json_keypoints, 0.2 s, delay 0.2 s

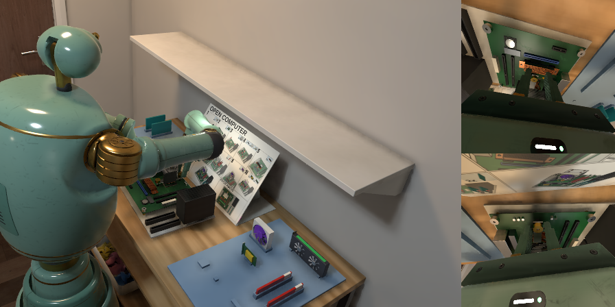R 493 -33 63, -29 2 -96, -5 -100 -1, 25. L 338 12 102, 28 -9 -96, 28 96 -1, 27. Base. Camera -404 -942 964, 68 51 -53, 66 -75 11
{"right": {"points": [528.0, -35.7, 177.4, 494.2, -10.5, 62.8, 491.9, -55.4, 62.4]}, "left": {"points": [303.9, 22.8, 217.1, 344.2, 34.9, 102.4, 331.2, -10.1, 102.6]}, "base": [0.0, 0.0, 0.000]}

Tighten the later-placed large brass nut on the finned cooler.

{"right": {"points": [528.2, -26.4, 176.3, 490.2, -9.4, 61.5, 497.0, -53.9, 61.5]}, "left": {"points": [303.8, 22.7, 217.2, 344.2, 34.7, 102.4, 331.1, -10.2, 102.6]}}
